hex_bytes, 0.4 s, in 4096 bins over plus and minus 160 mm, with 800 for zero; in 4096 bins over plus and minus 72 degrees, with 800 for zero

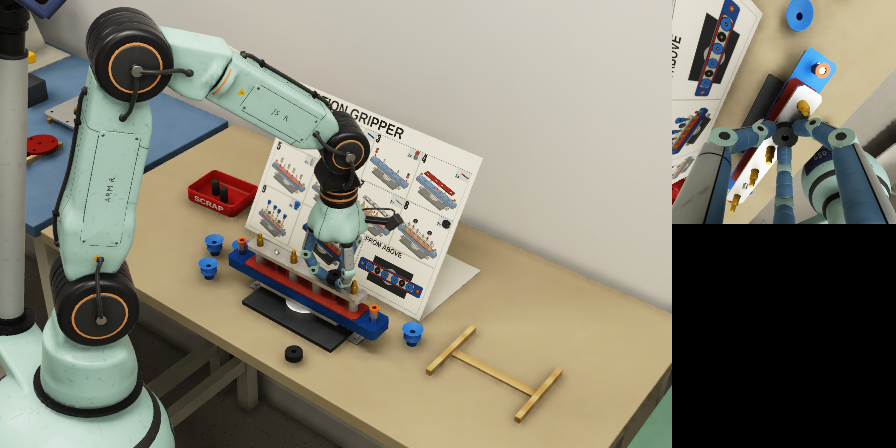R 19 999 1272, -1 100 1, -61 0 -80, 22, tips 0 -18 146, 17 10 146, -16 10 146. Base. Camera 1966, 1 58 82, 100 -2 0

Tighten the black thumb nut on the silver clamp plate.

7FB8067FC7FC803885DC48008597AE7987CC78686A7C4773800800800
